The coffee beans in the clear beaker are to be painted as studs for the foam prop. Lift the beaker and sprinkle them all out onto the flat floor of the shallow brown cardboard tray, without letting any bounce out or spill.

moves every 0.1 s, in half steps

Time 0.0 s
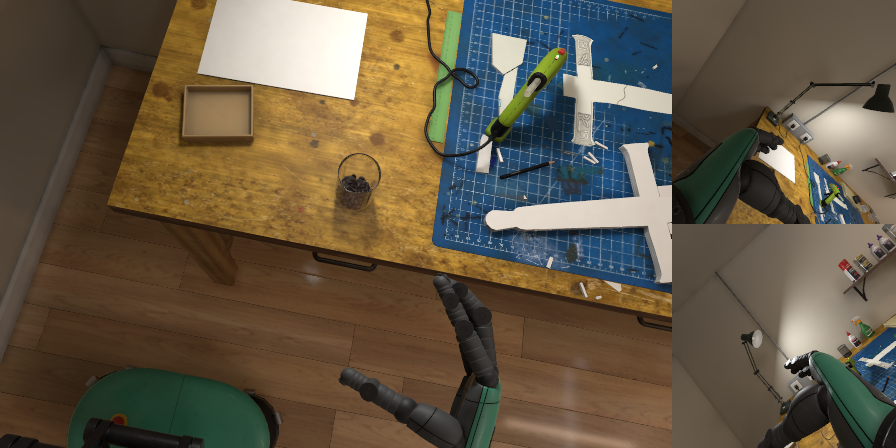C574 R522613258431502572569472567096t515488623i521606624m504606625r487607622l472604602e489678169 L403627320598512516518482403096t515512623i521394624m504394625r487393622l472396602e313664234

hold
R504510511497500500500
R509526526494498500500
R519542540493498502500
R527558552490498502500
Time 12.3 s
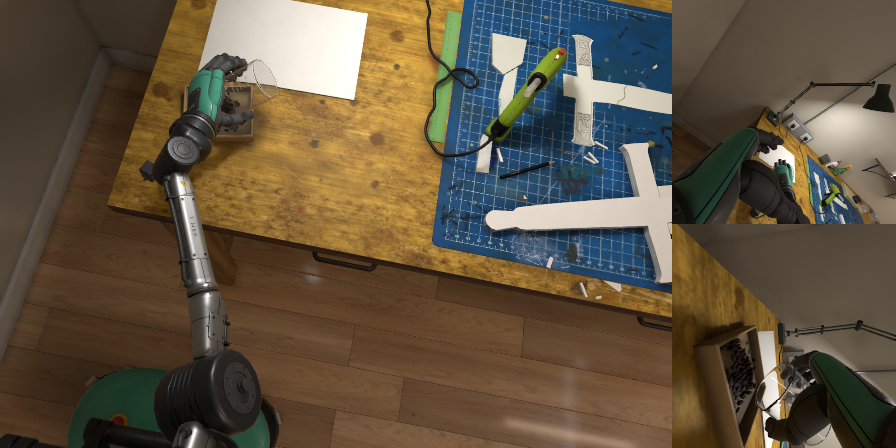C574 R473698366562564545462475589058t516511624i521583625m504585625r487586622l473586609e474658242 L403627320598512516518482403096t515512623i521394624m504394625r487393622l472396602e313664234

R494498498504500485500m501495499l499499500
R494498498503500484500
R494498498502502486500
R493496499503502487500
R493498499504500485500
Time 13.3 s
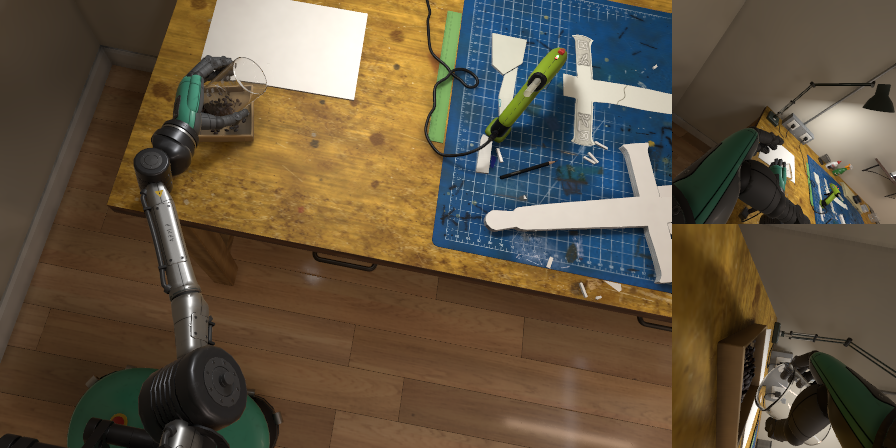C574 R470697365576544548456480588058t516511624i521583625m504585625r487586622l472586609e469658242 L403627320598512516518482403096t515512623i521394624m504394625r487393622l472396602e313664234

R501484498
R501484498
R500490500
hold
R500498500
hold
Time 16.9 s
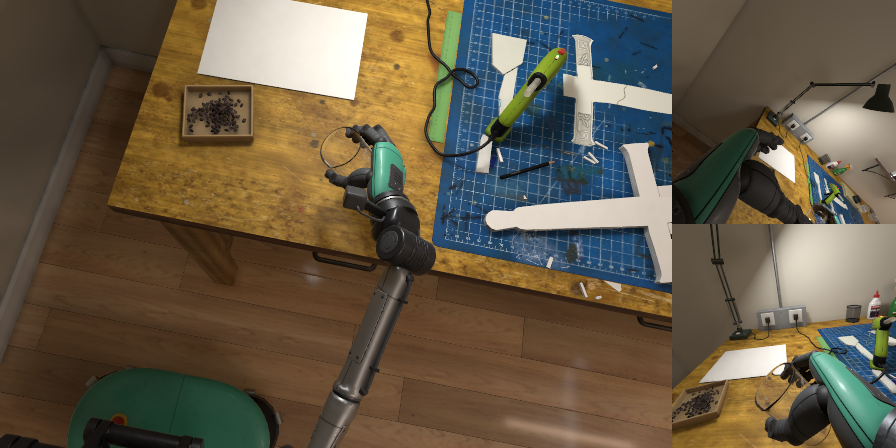C574 R517685332441566546549484585058t516511624i521583625m504585625r488586621l472585609e500670213 L403627320598512516518482403096t515512623i521394624m504394625r487393622l472396602e313664234

R521516484510510535500l500499500
R517518486510508535500
R516520487510508535500
R512522489511510533500
R511522491511510533500
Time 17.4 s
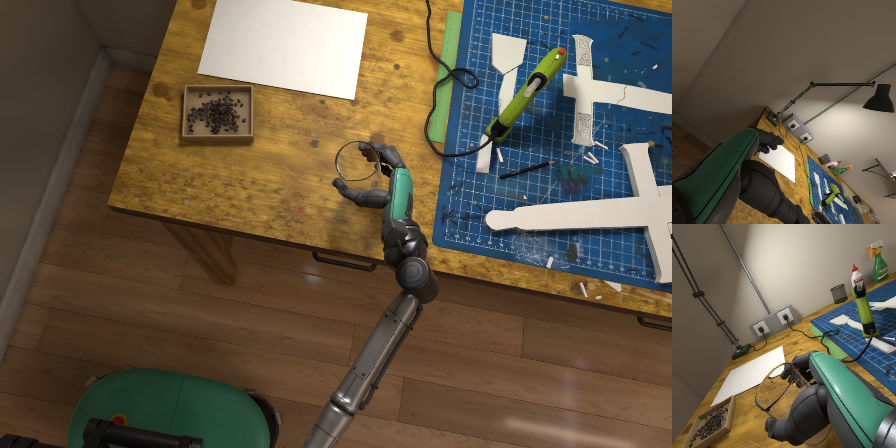C574 R521689329429540558560494579058t516511624i521583625m503585625r488586621l472585609e495673212 L403627320598512516518482403096t515512623i521394624m504394625r487393622l472396602e313664234

R505522494511508530500
R503518497511506525500
R501522498507504516500
R500524500504502508500
R500522500500502503500
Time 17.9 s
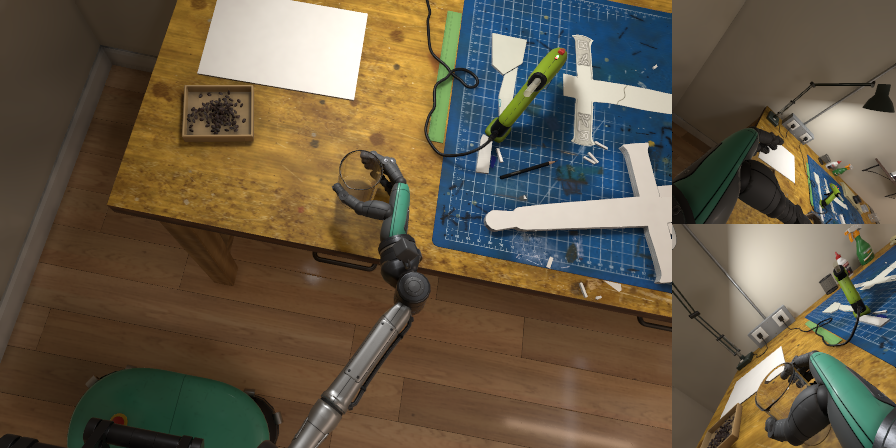C574 R522695329426523563564499577058t516511624i521583625m503585625r488586621l472585609e491674214 L403627320598512516518482403096t515512623i521394624m504394625r487393622l472396602e313664234

R500516500
R498510499500500500500
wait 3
Rt500511499i500494500m500497500r500498500
Rt499500500i500499500m500499500r499500500l499500500
Rt500499500i500501500m500501500r500501500l500501500
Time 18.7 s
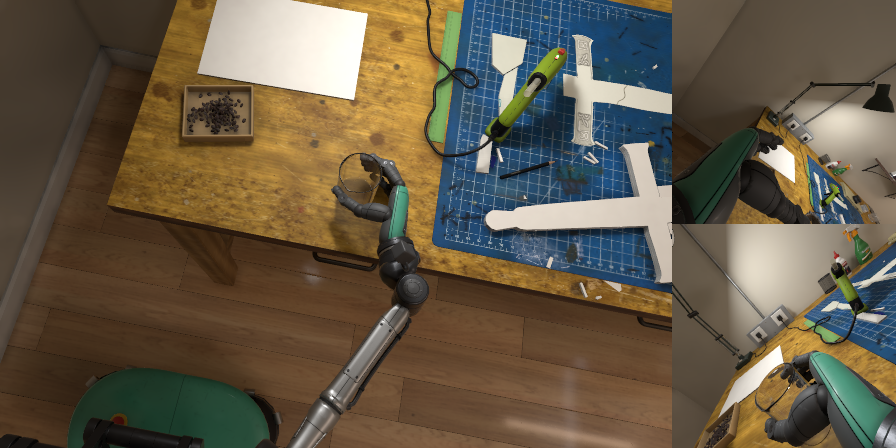C574 R522696329426523563565499576059t516510624i521584625m504585625r487587621l472585609e491674214 L403627320598512516518483403096t515512623i521394624m504394625r487393622l472396602e313664234

Rt500499500i500502500m500502500r500502500
Rt500499500i500502500m500503500r500503500l500503500
Rt500498500i500503500m500503500r500503500
Rt500491500i500508500m500508500r500508500l500506499
R502498501t500486500i500512500m500513500r500510500l501509497
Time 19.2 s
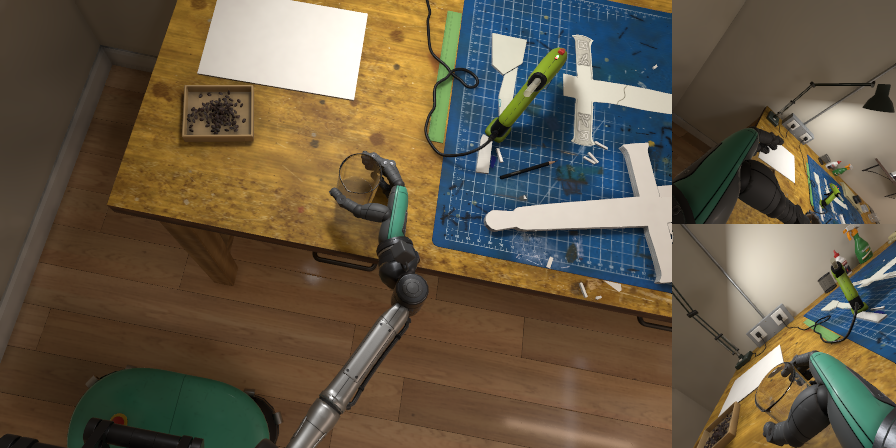C574 R522697329426523563565499576068t516506624i521589625m504590625r487592621l472590609e491674214 L403627320598512516518482403096t515512623i521394624m504394625r487393622l472396602e313664234

Rt499486500i500513500m500514500r500513500l501510496
Rm500508500r500508500l500508496
Rr500503500
Rt500499500i500501500
R505496494
R519494484
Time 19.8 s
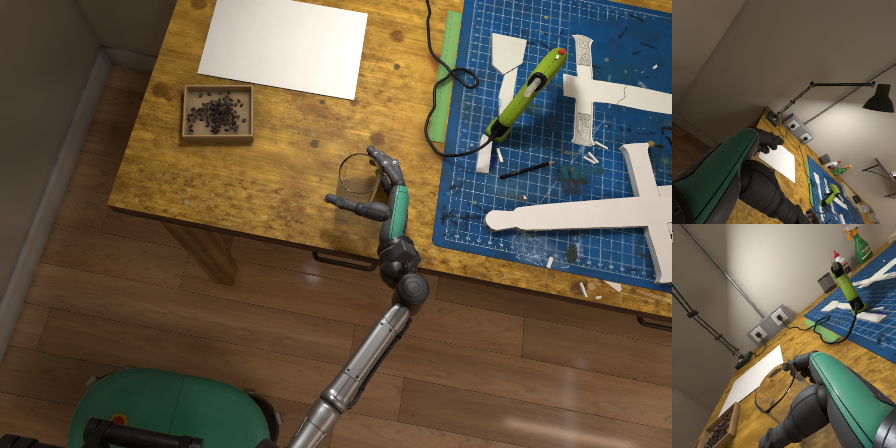C574 R522697329426523563565499576096t515492624i521602625m503602625r487603622l473598605e491674214 L403627320598512516518483403096t515512623i521394624m504394625r487393622l472396602e313664234

R536486470
R549476457
R557464448
R561452447
R558444450
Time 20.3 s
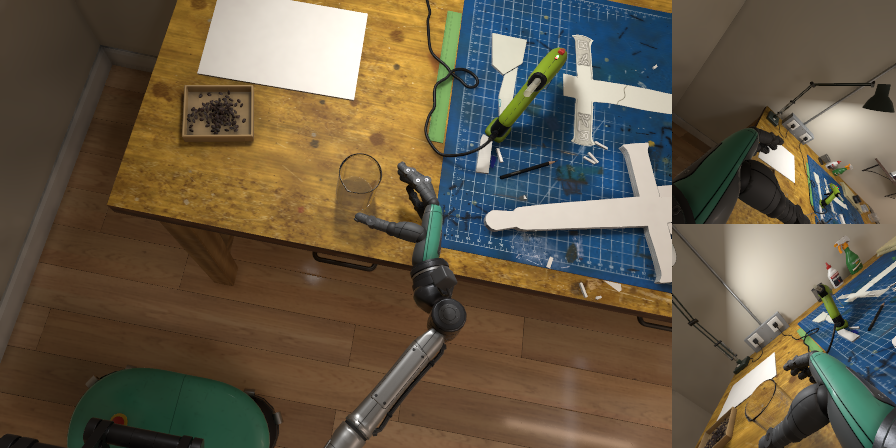C574 R533690319426523563565499576096t515491624i521602625m503602625r487603622l473598605e498673207 L403627320598512516518483403096t515512623i521394624m504394625r487393622l472396602e313664234

R550442456
R540450465
R526462478
R516476487
hold
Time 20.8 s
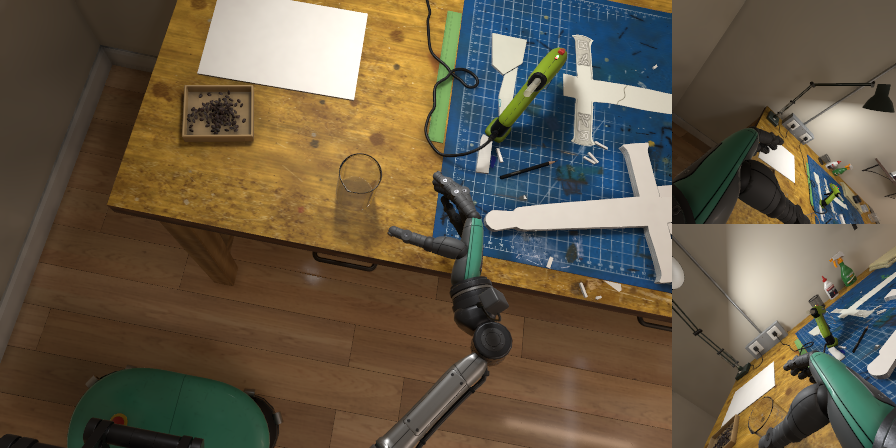C574 R545677310426523563565499576096t515491624i521602625m503602625r487603622l473598605e503671203 L403627320598512516518483403096t515512623i521394624m504394625r487393622l472396602e313664234

R501498498
hold
hold
hold
hold
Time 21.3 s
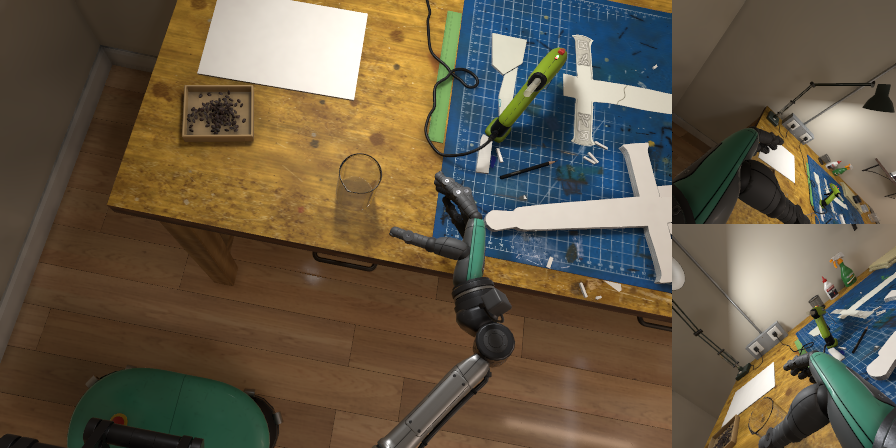C574 R545677309426523563565499576096t515491624i521602625m503602625r487603622l473598605e504671203 L403627320598512516518483403096t515512623i521394624m504394625r487393622l472396602e313664234

hold
hold
hold
hold
hold
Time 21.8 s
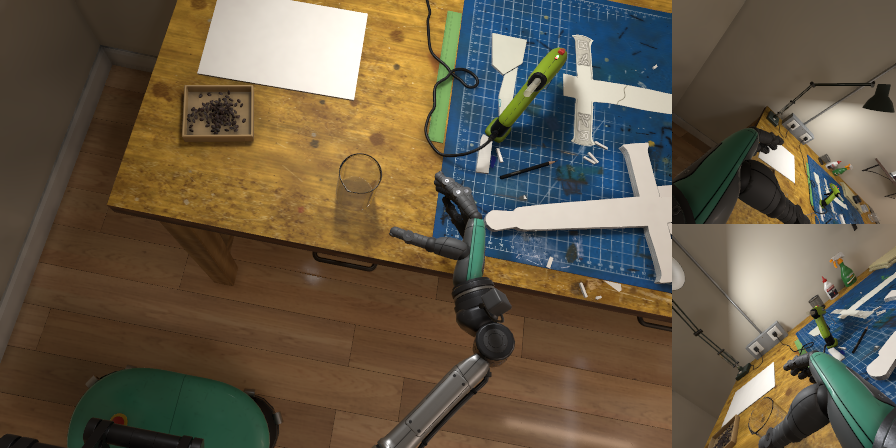C574 R545677309426523563565499576096t515491624i521602625m503602625r487603622l473598605e504671203 L403627320598512516518483403096t515512623i521394624m504394625r487393622l472396602e313664234

done
